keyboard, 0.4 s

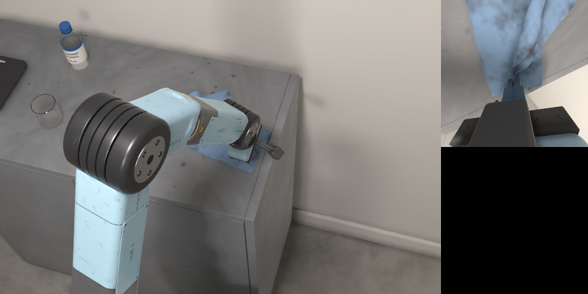R -16 1208 789, 13 94 31, 36 -34 87, 3. Camera 2132, -6 83 55, 100 7 0

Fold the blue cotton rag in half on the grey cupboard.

> d2 r2 w5 z19
